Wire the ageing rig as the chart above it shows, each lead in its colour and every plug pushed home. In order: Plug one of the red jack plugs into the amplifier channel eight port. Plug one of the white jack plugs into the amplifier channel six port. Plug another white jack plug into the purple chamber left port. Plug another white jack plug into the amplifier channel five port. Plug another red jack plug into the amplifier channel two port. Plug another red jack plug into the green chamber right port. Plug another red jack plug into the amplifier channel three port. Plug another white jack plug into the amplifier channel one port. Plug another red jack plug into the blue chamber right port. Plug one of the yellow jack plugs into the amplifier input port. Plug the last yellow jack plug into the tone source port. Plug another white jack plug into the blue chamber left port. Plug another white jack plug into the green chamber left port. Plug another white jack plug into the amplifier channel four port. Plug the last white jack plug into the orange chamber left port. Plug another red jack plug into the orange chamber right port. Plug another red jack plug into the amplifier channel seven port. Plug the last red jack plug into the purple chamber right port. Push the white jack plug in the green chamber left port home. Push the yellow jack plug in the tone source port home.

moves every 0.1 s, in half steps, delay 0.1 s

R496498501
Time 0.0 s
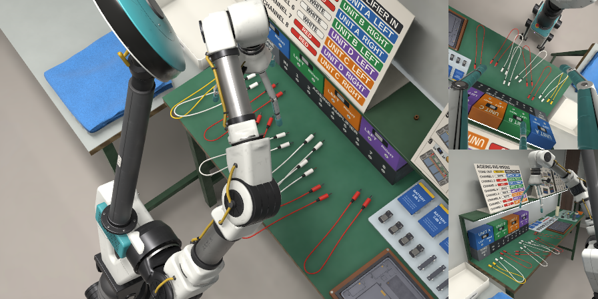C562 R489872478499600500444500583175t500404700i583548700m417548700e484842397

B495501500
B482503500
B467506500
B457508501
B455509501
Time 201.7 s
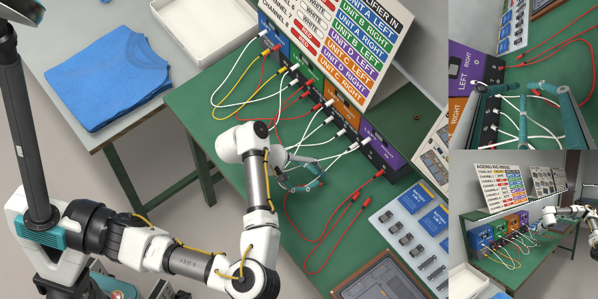C562 R528944455572569499431572499018t500484700i514508699m486508699e482890366

R514558497500498500500
R506550498
R498538501
R490522501
R477508501
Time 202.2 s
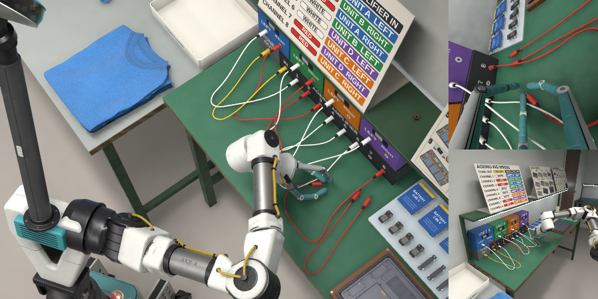C562 R533956455572569500431572499018t500484700i514508699m486507699e482891366

R470502499
R466502501i500504501m500504501
R465502501m499505501
R465500503i501505501m499506501
R465500503i502506502
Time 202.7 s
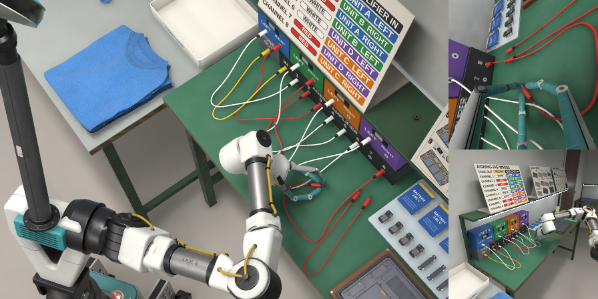C562 R528957455572569500431572499016t500484700i513504699m487504699e483892367

R469502502i502507502m499507502
R477502501i502507502m498508502
Ri502508502
Rm498509502
Ri502509502
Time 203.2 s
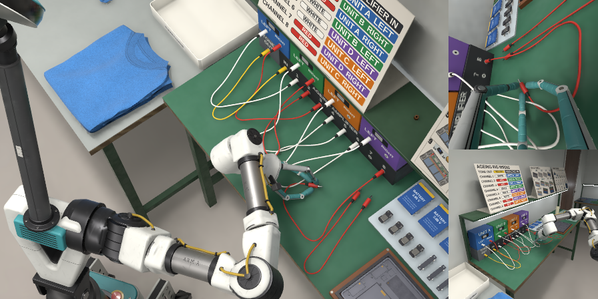C562 R523957456573569500431573499016t500484700i513505699m487505699e484893368

Rm498510502
Ri502510501m498510501
R494504500501502502500m498511501
R489504504501512502500i502511501m497511501
R484502508499524503500e537552553
R482504510499528503500i503510502e540562565
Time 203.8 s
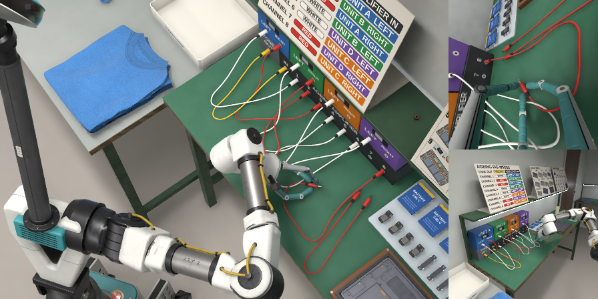C562 R523957456573569499431573500017t500484700i513506699m487506699e485895370

R482504510498526501500m497510502e537564559
R483504506500524500500i502510502e528558554
R488506502e517542532
R491506499501510502500i502510502e508522516
Rm497510503e503514503
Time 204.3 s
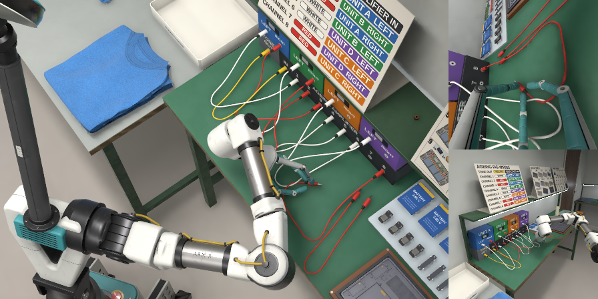C562 R520956457571569485432573513018t500484700i514507699m487507699e492906381

hold
hold
Rt500491500i488493497m511494498
Ri479487491m522489491
hold
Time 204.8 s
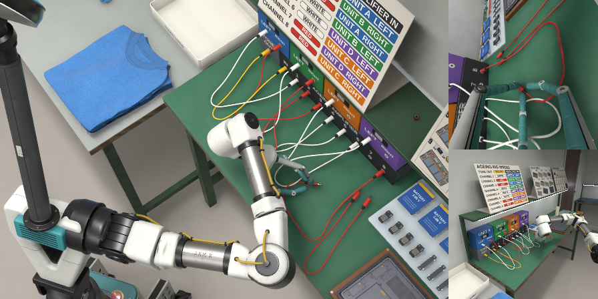C562 R519957457571569484433572515018t500482700i512507699m486506700e493907382

Ri485493493
Ri487499495m513498495
R498496501i487500495m513499496
hold
hold
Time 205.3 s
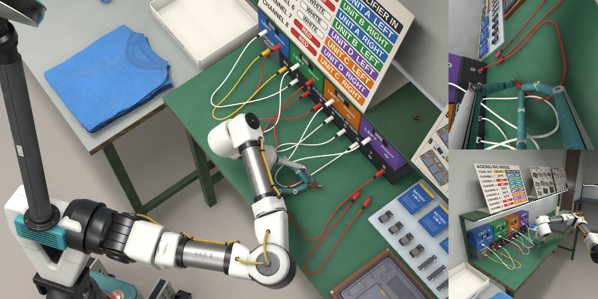C562 R519958457570570484432572515011t500475700i505499696m494499696e493908382

hold
R497482499e496478499
R497472499e491456497
R497472499e491460499
hold
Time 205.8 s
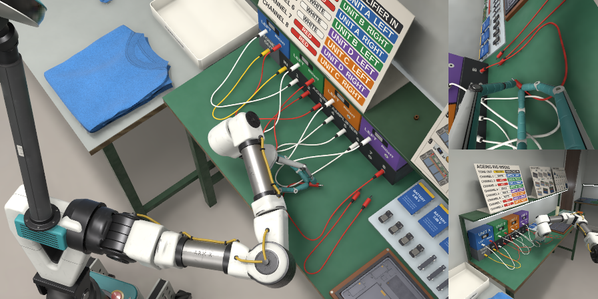C562 R520955457570570484432572515011t500475700i505499696m494499696e492904382

hold
hold
hold
R499474503500496500500e489466493
R500450506500490500500e476430485
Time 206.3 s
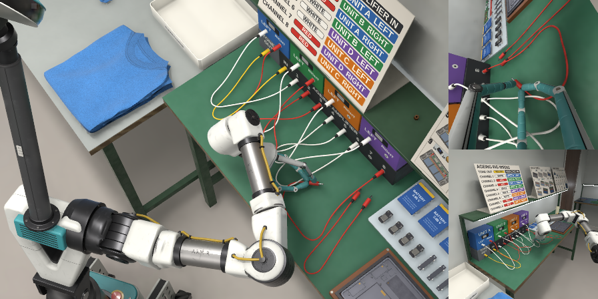C562 R520954457570570484432572515011t500475700i505499696m494499696e491901382

R500426506500476500500e460414461
R502418506500464500500e448420439
R506422504500458500500e452452425
R511430509500456500500e461482427
R518444523500454500500
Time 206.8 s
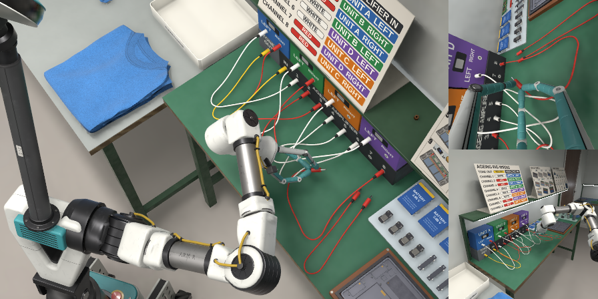C562 R521940459572569497431572501011t500475700i505500696m494499697e482884372

R523456537500454500500
R527462544500454500500
R528464546502454499500
R529464549502454499500
R533468554502454499500
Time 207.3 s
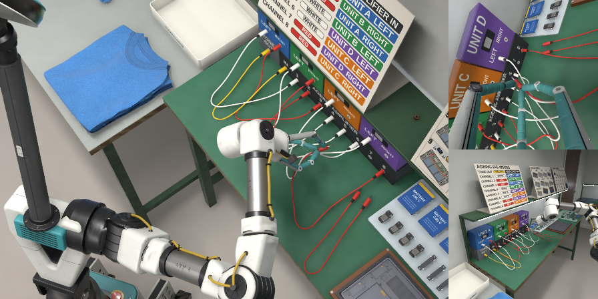C562 R527930469567570525435572475011t500475700i505500696m494499697e479887363

R537488559500460500500
R539510559499468498500
R538518551501480497500
R536514539
R524504522502498499500
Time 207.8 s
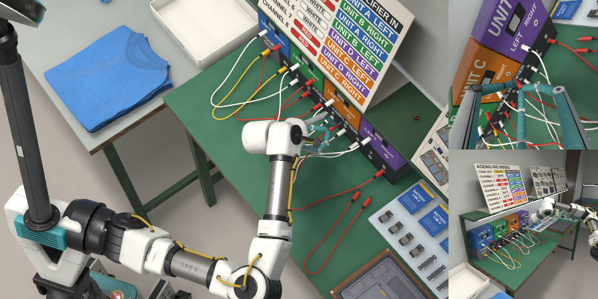C562 R535930483559570541443571459011t500475700i505500696m494499697e483894365

hold
hold
hold
hold
R500496500497496505500
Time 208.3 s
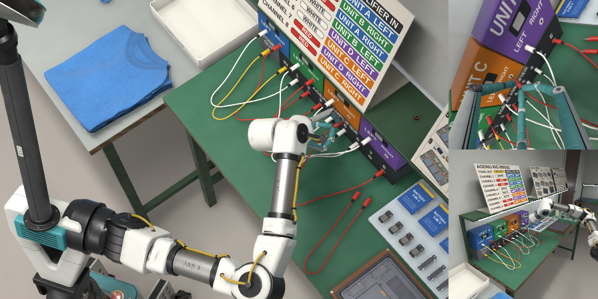C562 R538930485559570541443572459011t500475700i505500696m494499697e485897367

R505494503493490511500
R509494503490488514500
R509496503490488514500
R504496501493490511500
hold
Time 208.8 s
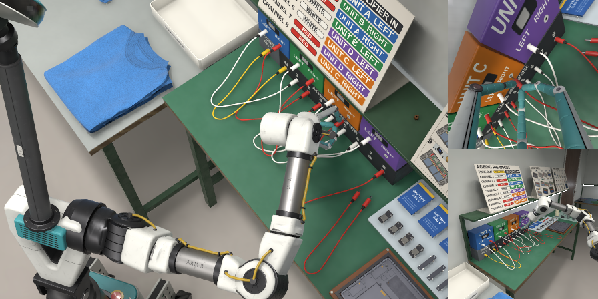C562 R539931485550577541441564451011t500475700i505500696m494499697e487899370

hold
hold
R498498501
R499500503499498498500
R501500504
R503498503
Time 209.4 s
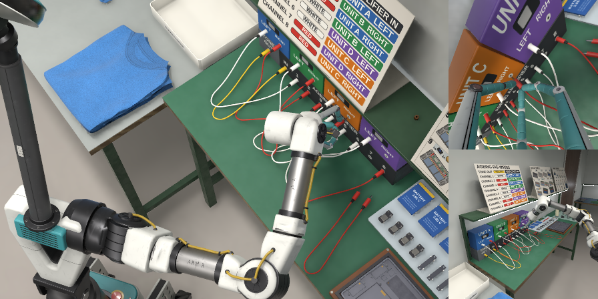C562 R539931486548578541441563449011t500475700i505500696m494499697e487900371

R504496505
R504494505
R506492504
R505492503502500499500
R503492503506500494500e501512497
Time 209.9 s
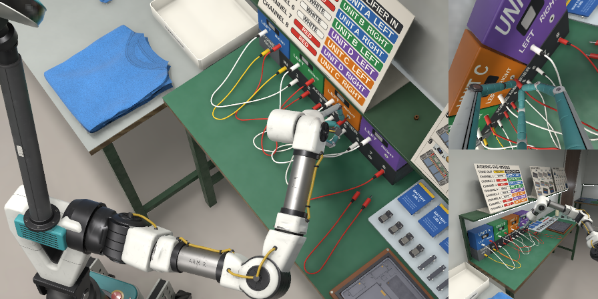C562 R541931487548578541442563449011t500475700i505500696m494499697e488901373

R503494501511500488500e494508483
R500496500511500484500
R499498498513500481500
hold
hold
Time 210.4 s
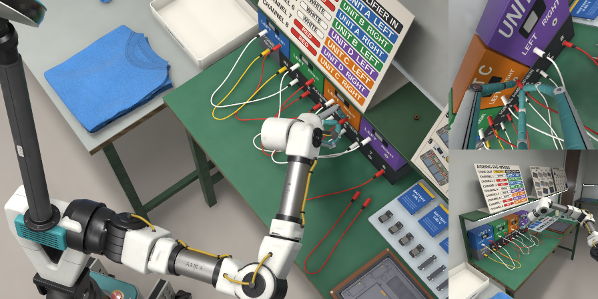C562 R542930487555570546448572453011t500475700i505502696m494501697e486900368

hold
hold
hold
R505494503
R509492508
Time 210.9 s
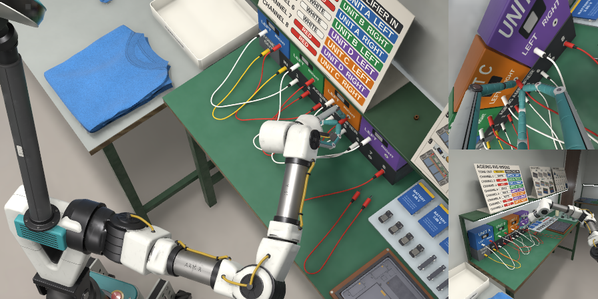C562 R542930487556568547449573454011t500475700i505502696m494501697e485899367

R515490512
R517490513
R520490515
R519492513
R514494510
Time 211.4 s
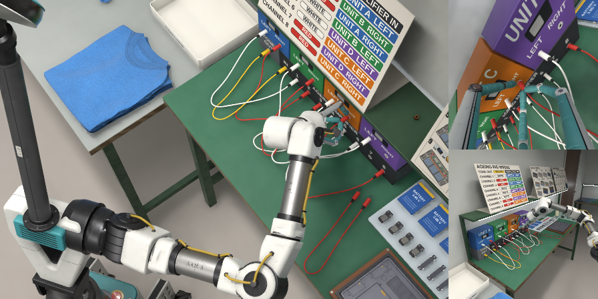C562 R544928489555569547449572454015t500475700i504507696m493504698e487902370

hold
R500502500i488489494m515490494
R492506494i488488494
R492506494
Ri487494495m513495495
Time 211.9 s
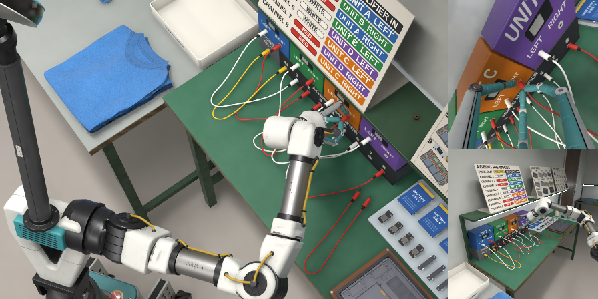C562 R544929489555569547449573454013t500475700i505504696m493502698e487902370

Ri487497495m513499495
hold
hold
Rt500506500i507504504m498505502
Rt500511500
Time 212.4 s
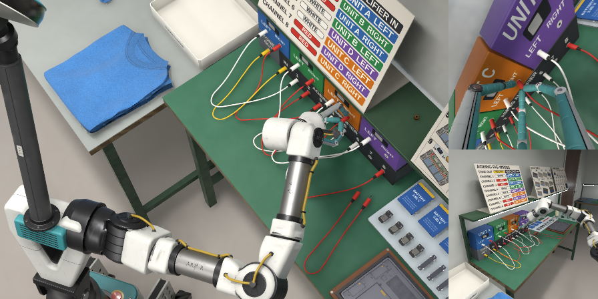C562 R544929489556568547449573454012t500475700i505504696m493501697e487901369

Rt500510497i495496499m509497497
Rt500512495i483489493m518491493
R489490493t500501500i502501500m495504501
R480472484t500499503i505504502m493507502
R470460461502498499500i507507502m492509502
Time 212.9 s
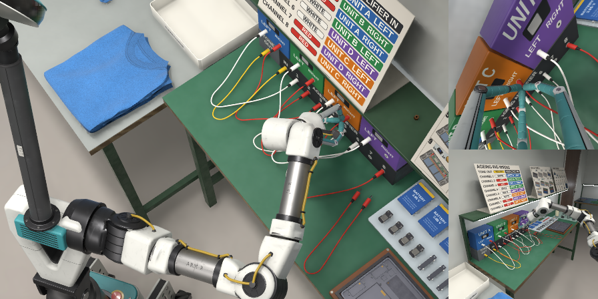C562 R543929488556568547449573454004t500488697i507503698m493502698e486901369

R468456430502496499500i504503501m496503501
R477462400502494499500i501500500
R490474381502492499500i499499500m501498500
R499492376502490499500
R501512375502490499500e422528398
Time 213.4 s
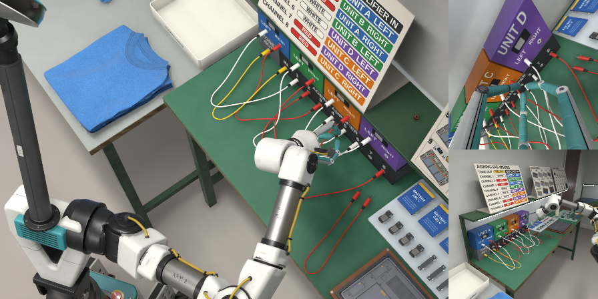C562 R539921470555567550452574453015t500487700i512507699m488507700e474893353

R502530379502488499500e427544406
R504548385501488497500e430556416
R506562392501490497500e434562427
R503572402502490499500
R504578418502492499500
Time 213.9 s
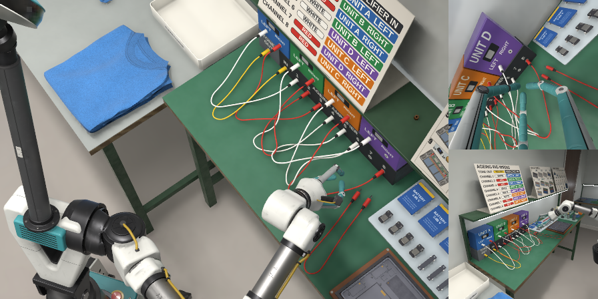C562 R539929447552565555457576451014t500487700i512507699m488507700e456902331

R508578436502494499500
R508570455
R507556470500498500500
R502536480
R499518490
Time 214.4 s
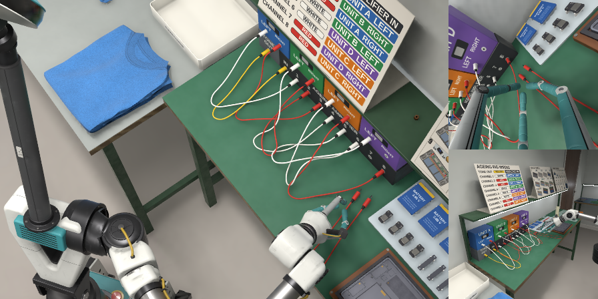C562 R541946433549564559459577450014t500487700i512507699m488507700e446913323

R499504496
hold
hold
R515504520500498500500
R530514540500496500500e552510531
R541526554e566512541
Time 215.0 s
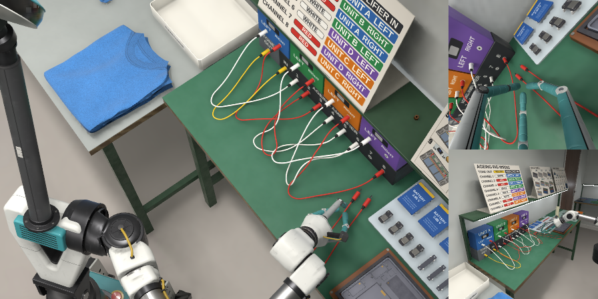C562 R542948433549564559460577450014t500487700i512507699m488507700e447914323

R540532552500496500500
R527532537
R516532524
R506522511499500498500
hold
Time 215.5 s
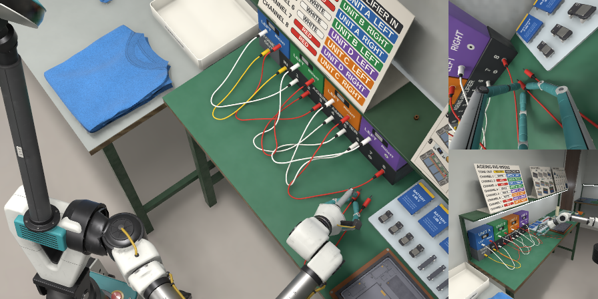C562 R550956443547565560461576449014t500487700i512507699m488507700e458916330

hold
Rm500503501
Ri501503501
Ri501504501m500504501
Rt500489500i486494495m514494495
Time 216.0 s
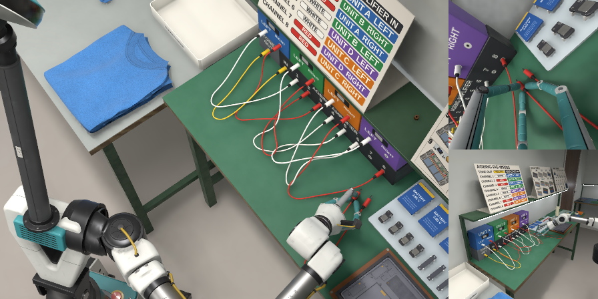C562 R550957443548564560461577449012t500487700i511504699m489504699e458916330

Ri477490490m523490490
Ri480491491m519491491
Ri483496493m517497493
Ri483500495m517501495
hold
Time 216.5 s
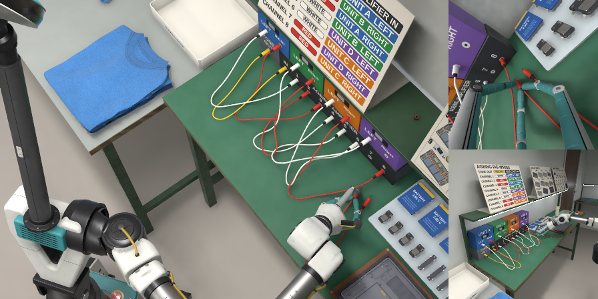C562 R550958443548565560461576448013t500476700i507499697m493498697e458916331

Ri483499494
hold
hold
hold
R486480484
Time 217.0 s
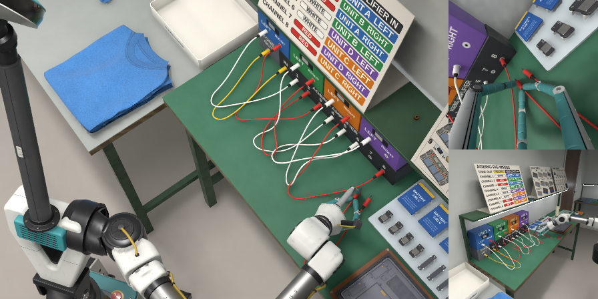C562 R550958443548565560461576449013t500476700i507501697m493501698e458916331

R472460467500502500500
R459432453501508502500e459490472
R456410456503514501500
R473392482503518503500
R494384515503522503500
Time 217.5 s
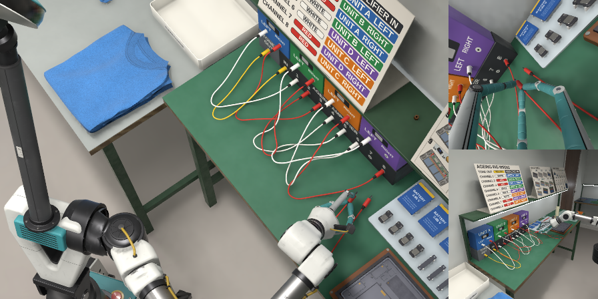C562 R545948437550564558458576451013t500476700i507501697m493501698e451913326

R517396558504524505500
R528418585504524505500e577436573
R531458593506524504500e578454575
R527502586505522503500e570474570
R517554564
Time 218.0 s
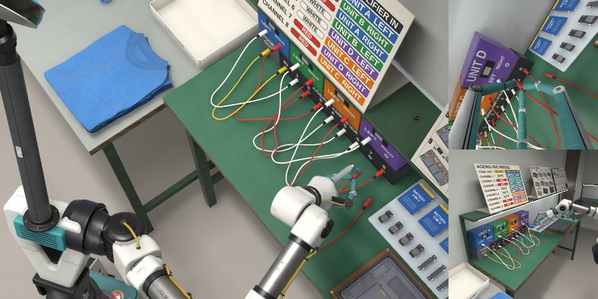C562 R549928448557565550448576461013t500476700i507501697m493501698e461898336

R507590546502508499500
R496602537
R488592540
R494570540
R503548535
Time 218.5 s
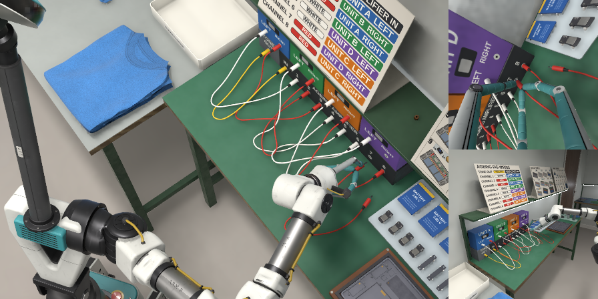C562 R551946459560565547445576466013t500476700i507501697m493501698e469897344

R505524522
hold
hold
R497496499
hold
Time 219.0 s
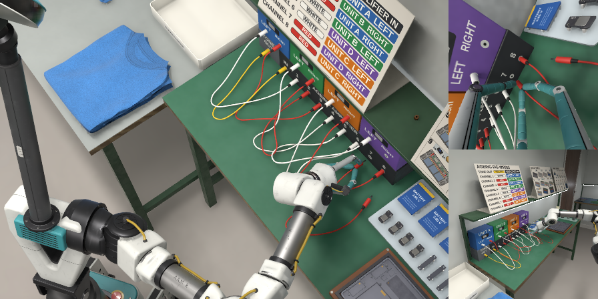C562 R552952464560565547445576466013t500476700i507501697m493501698e472899347

hold
R505496503501498497500
R511496507503498495500
R514498510
R513498508
R511496507
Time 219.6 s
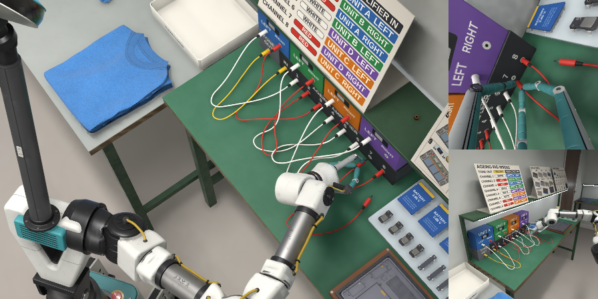C562 R554952465561563548446577466013t500476700i507501697m493501698e473899348

R508494506
R506494506
R506494506
R506494504
hold
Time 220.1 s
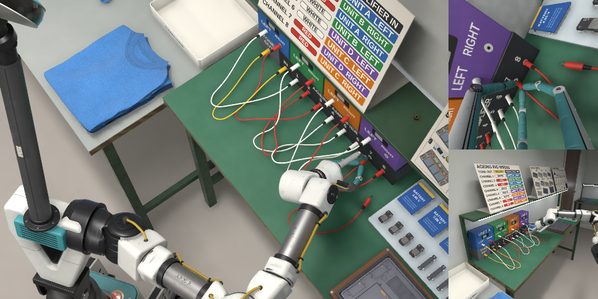C562 R556952467561563548447577466013t500476700i507501697m493502698e475900350

hold
hold
R504496505
R509494509e512514511
R513490513e516518516
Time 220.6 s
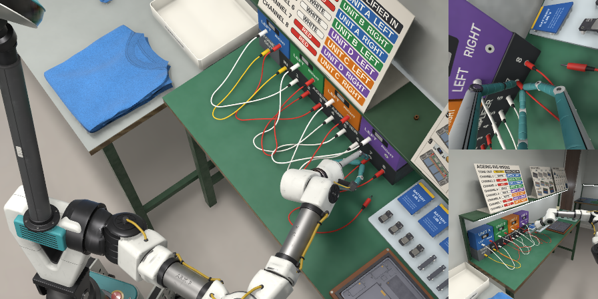C562 R557952468561563548447577466013t500476700i507502698m494503698e475900350

R515488514
R515488514
R517492513
R514492510
R509494508
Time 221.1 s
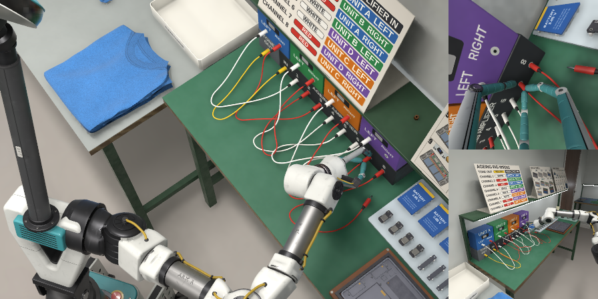C562 R559950469560564548446577466017t500476700i507508698m493508698e477902353

R500500500i483489493m517490494
R490504495
R490504495
Ri482494493m516495494
Ri483497494
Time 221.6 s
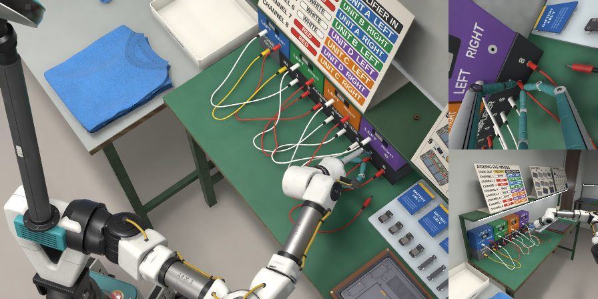C562 R558951469561563548446577466013t500476700i508503698m494503698e477902352

hold
hold
Rt500506500i503503502m497502502
R495494497t500507500m498502502
R489482485t500510497i490495497m511494496
R479470467500498500500t500518492i474485487m526485486
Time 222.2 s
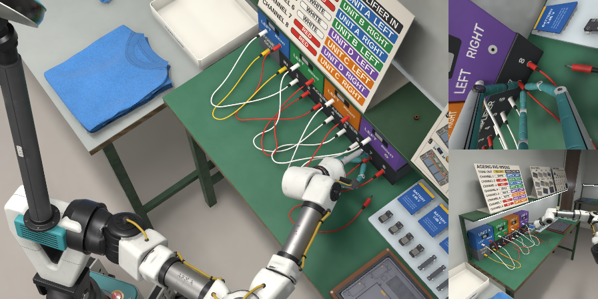C562 R558951468561563548447578466013t500482700i510505699m491505700e476902351

R468460435500494500500t500503500i503502500m495503500
R461456410497488499500t500498503e432488428
R465444400497484499500m492508503e426500423
R475430405495480497500e436514435
R485420417495478497500i501501501e452524451
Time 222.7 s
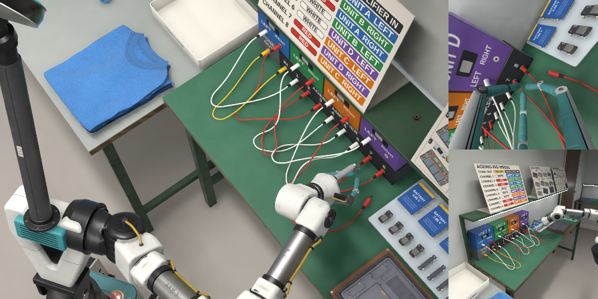C562 R551942453558563552450577462013t500486699i511506699m489506699e464898339

R491424423495478497500e467532465
R496470419496480499500
R495526415496480499500
R496566423497484499500
R495576441497488499500
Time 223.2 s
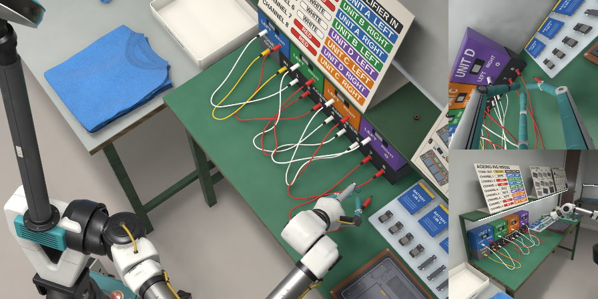C562 R549936435550565558458576451014t500486699i512507700m488507700e453905329

R495564460
R495548472
R495526485
hold
hold
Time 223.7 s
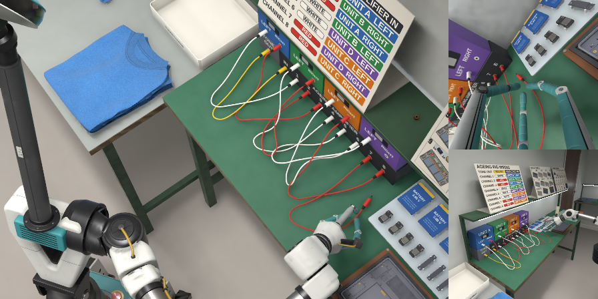C562 R548948427548565559460576449014t500486699i512507700m488507700e448914324

hold
R509502514496498501500
R520508529493498504500e551494532
R531516542488498508500e568486545
R533520544487500511500
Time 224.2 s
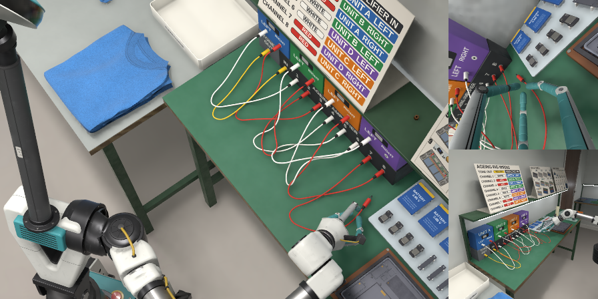C562 R550949429547566558460575447014t500486699i512507700m488507700e451913326

R530524540488500508500
R524528534493500504500
R516530522
R508526512
R502514506
